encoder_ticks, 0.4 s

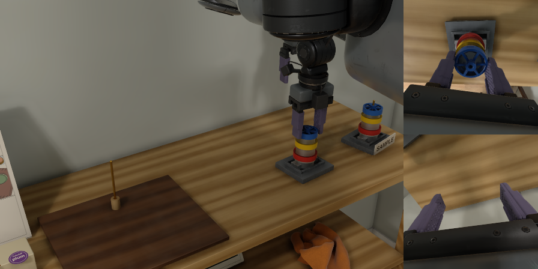R joints 36 -5 -2 68 -11 -105 16, 618 -170 990, 0 0 -100, 0 100 0, 94. L joints 81 -5 -110 76 -69 -5 -9, 426 -69 932, 1 0 -100, -1 -100 0, 51. Torso joints 705. Base. Camera -509 631 1549, 80 -35 -48, -41 -91 -1
2462,1987,2021,2826,1923,849,2227,94,2967,1995,791,2914,1267,1995,1943,51,705,0,0,2048

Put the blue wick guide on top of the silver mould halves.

2462,1987,2021,2827,1923,849,2227,94,2962,1992,788,2908,1271,1993,1940,44,705,0,0,2048
